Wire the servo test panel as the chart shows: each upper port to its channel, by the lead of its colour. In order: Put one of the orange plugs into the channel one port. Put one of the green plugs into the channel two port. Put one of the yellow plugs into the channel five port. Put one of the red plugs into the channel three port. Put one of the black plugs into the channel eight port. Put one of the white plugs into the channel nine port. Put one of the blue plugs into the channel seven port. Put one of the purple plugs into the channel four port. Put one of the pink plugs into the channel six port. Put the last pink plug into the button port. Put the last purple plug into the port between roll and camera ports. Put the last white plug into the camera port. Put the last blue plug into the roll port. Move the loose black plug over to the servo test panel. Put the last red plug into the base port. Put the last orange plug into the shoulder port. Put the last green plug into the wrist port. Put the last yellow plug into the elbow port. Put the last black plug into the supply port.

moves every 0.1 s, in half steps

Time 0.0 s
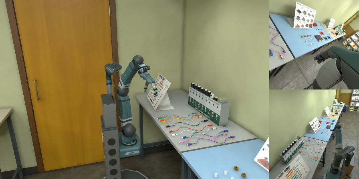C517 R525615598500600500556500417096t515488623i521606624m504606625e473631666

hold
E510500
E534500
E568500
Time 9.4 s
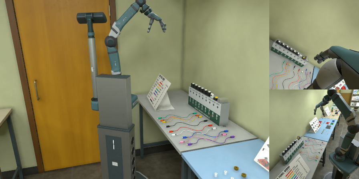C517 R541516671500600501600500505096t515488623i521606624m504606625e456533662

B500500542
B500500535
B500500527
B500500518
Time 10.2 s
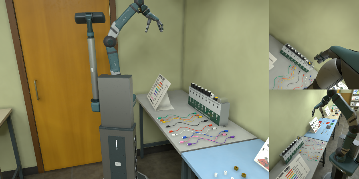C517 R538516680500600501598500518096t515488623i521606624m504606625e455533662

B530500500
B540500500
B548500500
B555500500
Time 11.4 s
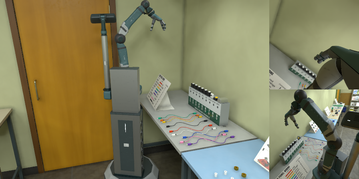C517 R552516752500600500598500518096t515488623i521606624m504606625e469533732

B543500500
B535500500
B525500500
B514500500
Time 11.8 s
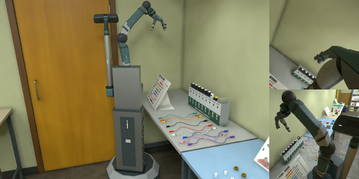C517 R555516768500600500598500518096t515488623i521606624m504606625e472533748

B504500499
B500500494
B499500485
B500500475
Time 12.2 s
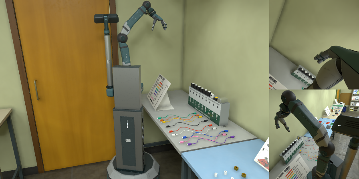C517 R556516766500600501599500516096t515488623i521606624m504606625e472533749

B500500467
B500500459
B500500451
B500500443
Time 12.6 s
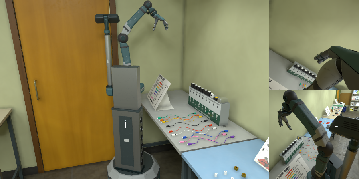C517 R559516758500600501600500504096t515488623i521606624m504606625e474533750

R500500500 B500500437
B500500432
B500500428
B500500424
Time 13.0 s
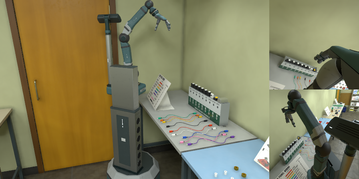C517 R562516742500600500599500483096t515488623i521606624m504606625e477533753

B500500421
B500500419
R501500497 B500500419
B500500419
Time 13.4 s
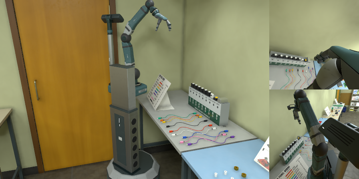C517 R561516724500600500592500460096t515488623i521606624m504606625e481533754

B500500420
B500500423
B500500427
B500500430
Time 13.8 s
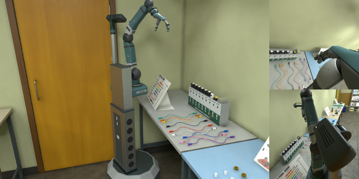C517 R556516706500600500579500439096t515488623i521606624m504606625e485533755

B500500435
B500500442
B500500449
B500500456
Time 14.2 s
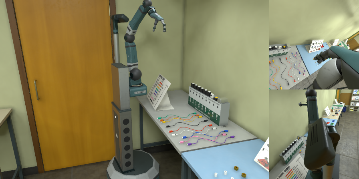C517 R549516694500600500567500426096t515488623i521606624m504606625e488533755

R500500500 B500500464
B500500472
B500500481
R499498502 B500500490
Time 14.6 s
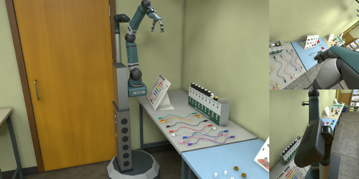C517 R545516689500600500560500420096t515488623i521606624m504606625e490533755

hold
R500500500
hold
hold
E498500
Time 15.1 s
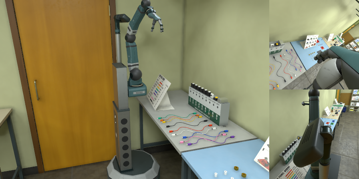C517 R545516689500600500560500420096t515488623i521606624m504606625e490533754

E483505
E455513
E420524
E391533
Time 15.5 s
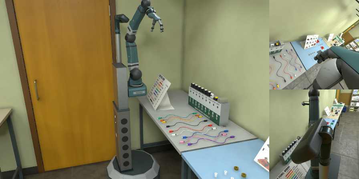C517 R545516689500600500560500420096t515488623i521606624m504606625e490533755

E372538
E368539
E378536
E403529
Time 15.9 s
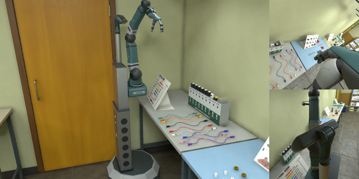C517 R545516689500600500560500420096t515488623i521606624m504606625e490533755

E438518
hold
hold
hold
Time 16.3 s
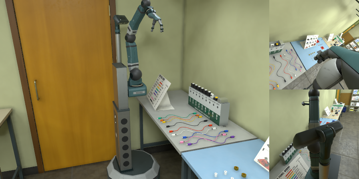C517 R545516689500600500560500420096t515488623i521606624m504606625e490533755

hold
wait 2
R519512499503496501500t500503501i500497501m500496500
R538526498505490502500t500512501i500488501m500488500
R560540500509484505500m500488500
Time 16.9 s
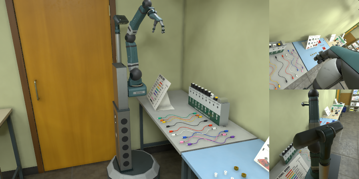C517 R548519688499600502563502422095t515491624i521601626m504602625e490533753

R576552506510482504500t500513500i500488500m500488500
R584558516510480504500t500511500i500490500m500488500
R585560524511480506500t500512500i500488500m500488500
R582562532509480507500t500514500i500489500m500488500
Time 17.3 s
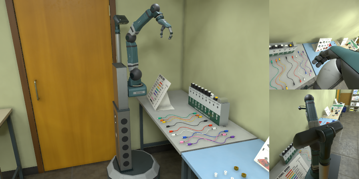C517 R565531691493599509573511433064t515507624i521586626m504586625e492532748

R580564539509480507500t500512500i500489500m500488500
R577564547509480507500t500501500i500497500m500497500
R573564553509480507500t501508499i500493499m500497499
R568566557507480508500t500502500i500496500m500496500
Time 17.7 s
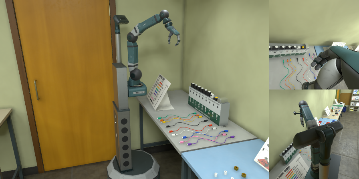C517 R580545699485598514581520446047t515516624i521577625m504578625e495531744

R563566561507482508500t500503500i500496500
R557566568507482508500t500504500i500497500m500498500
R552566572506482509500t501521495i500486497m500494498
R547566574506482509500t500506499i500495499m500497499
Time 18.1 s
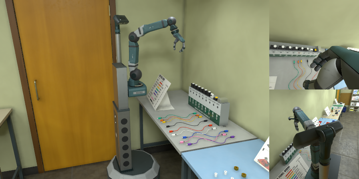C517 R592560712476596516586529459032t516524624i521570625m504573625e499531741

R541566576506482509500t500497501i500503501m500500501
R534568579504482511500
R529568583504482511500m500502501
R523566584504482509500
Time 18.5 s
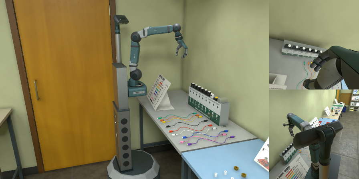C517 R599574728466593515589537472035t515522625i521572626m504572626e504531740

R517566586504482509500
R509568587502482510500
R504568585502482510500
R497566585502484510500
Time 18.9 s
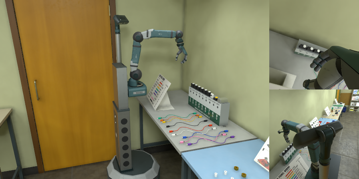C517 R601589745456589511588545485036t515522625i521573626m504573625e509532741

R491568585502484510500
R486566583500482511500
R481566581499482509500
R474566579499484509500
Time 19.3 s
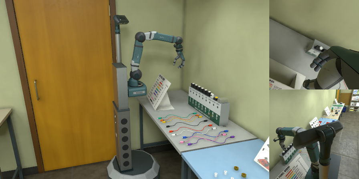C517 R598603763448586504585552497036t515522625i521573626m504573625e513532743

R466566576497484510500
R462564573497482510500
R463558564497484510500
R468546549499488507500
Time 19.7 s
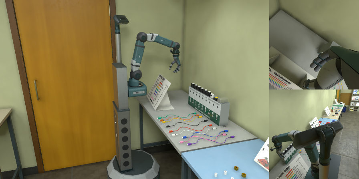C517 R590617778442581496581558507036t515522625i521573626m504573625e517533747

R475532534498492505500
R487516516499496503500
hold
R500500500
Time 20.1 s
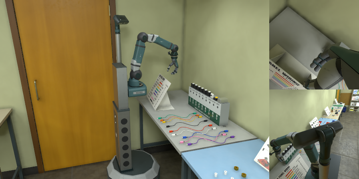C517 R587621782440580493579560510036t515522625i521573626m504573625e518533748

hold
R497502499t500503500i500498500
R484514498t500507499i500495499m500498499
R467526498500498500500t500502500i500497500m500497500
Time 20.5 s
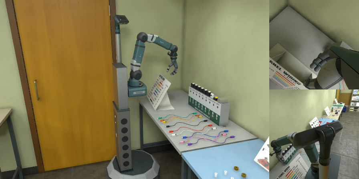C517 R584624782440580493579560510031t516525624i521570625m504572625e517533748

R458538497i500499500
R455546496500498500500
R459552495500498500500
R465550494t500505500i500494500m500495500
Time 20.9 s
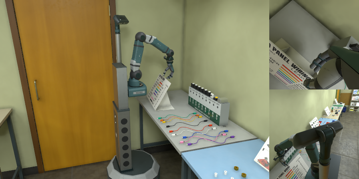C517 R575634781440580492579560511031t515524625i521570626m504570625e513532747

R475540497500498500500
R484528498t500506500m500495500
R493514499t500506499i500496499
Rt501515496i500490497m500495498
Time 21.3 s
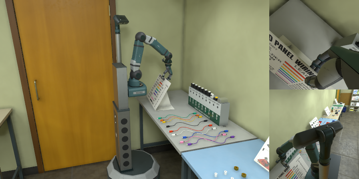C517 R572639781440580491579561512017t516532624i521563625m504564625e513532747

Rt499500500i500499500m500499500
Rt499502501i500497501m500495500
Ri500504501
Rt500502500m500495500
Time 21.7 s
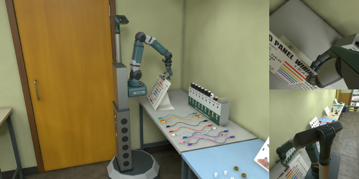C517 R572639781440580491579561512010t515535625i521560625m504559625e513532747

Rt500505500m500495500
Rt500505500m500495500
Rm500501500
Rt500505500m500502500
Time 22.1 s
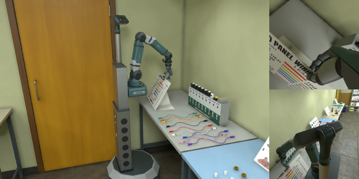C517 R572639781440580491579560512005t515540625i521562625m504558626e513532747

Rt501510496i500494498m500496498
Rt503523488i499484494m500489495
Rt505534479i499477489m501484492
Rt505533480i499480491m501484492
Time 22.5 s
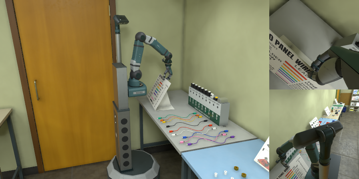C517 R572639781440580491579560512000t516545623i521557623m504557625e513532747

hold
Rt505532481
hold
hold
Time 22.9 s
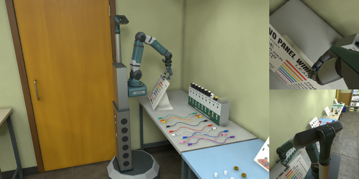C517 R572639781440580491579560512000t514544623i517556623m503556625e513532747

R493490499
R487482499500502500500
R475484497500506500500
R466492496500508500500
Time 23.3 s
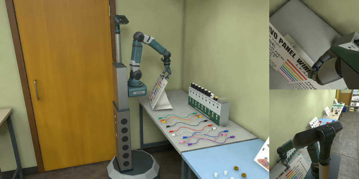C517 R568637780441580493579560510000t514544623i517556623m503556625e509532745

R468500496498508501500
R475508497499506503500
R485512500
R494512500500502500500t505532481i503481491
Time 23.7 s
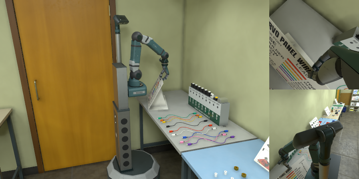C517 R563638780440580495580560507000t514544623i517556623m503555625e505531744

R497506499
R497502499
hold
Rt503532481i498482492
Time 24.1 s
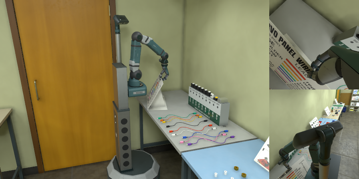C517 R563639780440580495580560506000t516544623i521556623m503555625e505531743

hold
R502494499498498501500
R504490499t504532481i504480490
R507494497500496500500
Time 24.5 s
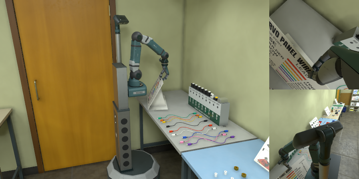C517 R563638780440580494579560507000t514544623i517556623m503555625e505531743

R509498496500492500500
R506504498
R502506499
R500504500
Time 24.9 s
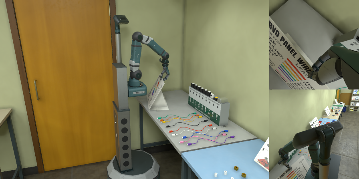C517 R564639779440580493579560510000t514544623i517556623m503555625e506532744

hold
Rt503531482
hold
R498500501t501524487i502484493m502490495
Rt500509496i501495498m501496498
Rt500499500i500501500m500501500
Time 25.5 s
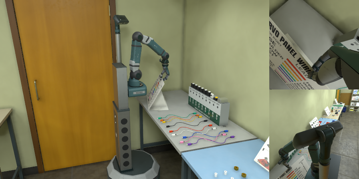C517 R564639779440580493579560510000t514543623i517556623m504556625e506532744

Rt500497500i500503500m499503500
Rt500496500i499505500m499505500
Rt500478501i500520502m500519500
Rt501477501i500527501m501518500
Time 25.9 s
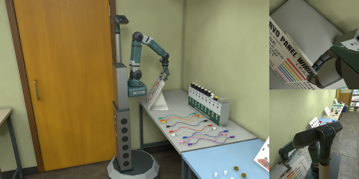C517 R564639779440580493579560510022t514532624i516569625m503567625e506532744

Ri503517501
Ri504502500m501505500
Rt500497500i504494500
hold
